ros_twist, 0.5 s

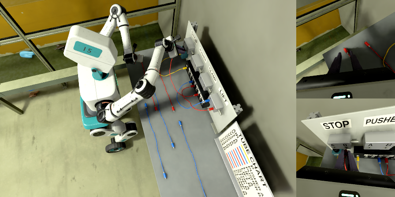R 624 90 1068, 66 23 -71, 2 -95 -30, 13. L 336 248 913, 28 61 -74, 90 -43 0, 34. Base. Camera 226 -708 2109, 8 44 -90, 97 -24 -3

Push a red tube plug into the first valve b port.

right_twist: {linear: {x: 0.043, y: 0.002, z: -0.001}, angular: {x: 0.00, y: 0.00, z: 0.00}}
right_gripper: {position: 0.000}
left_twist: {linear: {x: 0.000, y: 0.000, z: 0.000}, angular: {x: 0.00, y: 0.00, z: 0.00}}
left_gripper: {position: 0.034}
cmd_vel: {linear: {x: 0.000, y: 0.000}, angular: {z: 0.000}}
